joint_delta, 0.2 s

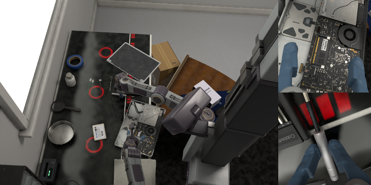R joints 102 17 8 28 37 -70 128, 531 -388 21, 0 0 -100, -5 100 0, 12. L joints 110 16 74 95 29 -25 92, 379 -94 109, -6 -71 -70, -100 9 0, 72. Torso joints 305. Base. Camera 301 486 1491, 7 -53 -85, -98 -20 4

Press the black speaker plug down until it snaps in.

R494500504500500508501488 B500500500
